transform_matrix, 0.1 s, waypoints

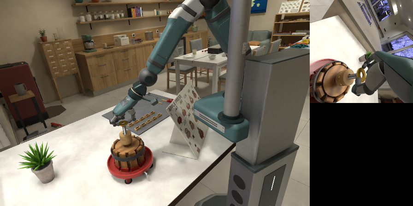R 221 501 247, 28 5 -96, -3 100 4, 21, tips 17 21 107, 17 71 108, 6 44 67. Base. Camera -476 643 656, 83 -36 -42, -43 -90 -9
matrix: -0.959 -0.032 0.280 0.221 -0.019 0.999 0.046 0.501 -0.281 0.039 -0.959 0.247; gripper: 0.021; thumb: 0.017 0.021 0.107; index: 0.017 0.071 0.108; middle: 0.006 0.044 0.067
base: 0.000 0.000 0.000

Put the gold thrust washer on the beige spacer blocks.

matrix: -0.951 -0.063 0.303 0.222 -0.054 0.998 0.038 0.500 -0.305 0.020 -0.952 0.236; gripper: 0.017; thumb: 0.017 0.023 0.106; index: 0.018 0.067 0.106
base: 0.000 0.000 0.001
